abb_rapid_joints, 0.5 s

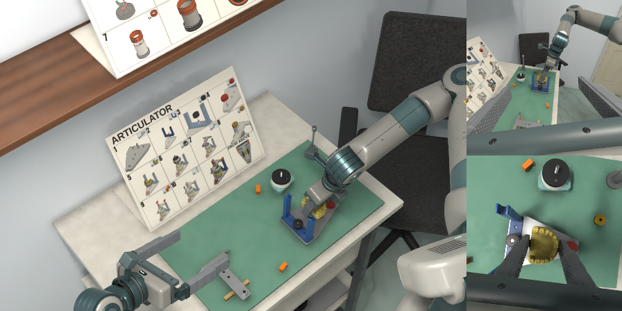R joints 105 67 -119 137 -115 74 89, 484 -351 70, 28 -8 -96, -26 -96 0, 55. L joints 55 33 -24 109 -66 81 -17, 537 64 348, -13 -94 -33, -97 5 23, 128. Torso joints 711. Camera 38 586 1522, 39 -51 -77, -81 -59 -2
T_ROB_R: MoveAbsJ [104.7,66.7,-119.4,136.6,-115.3,74.2,89.5], vmax, fine, tool0;
T_ROB_R: g_MoveTo 55.0;
T_ROB_L: MoveAbsJ [55.2,32.7,-23.6,109.0,-65.9,80.8,-16.7], vmax, fine, tool0;
T_ROB_L: g_MoveTo 128.0;
Set_torso [711.4];

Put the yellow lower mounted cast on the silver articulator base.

T_ROB_R: MoveAbsJ [102.0,66.1,-119.8,136.0,-118.2,72.8,90.2], vmax, fine, tool0;
T_ROB_R: g_MoveTo 42.1;
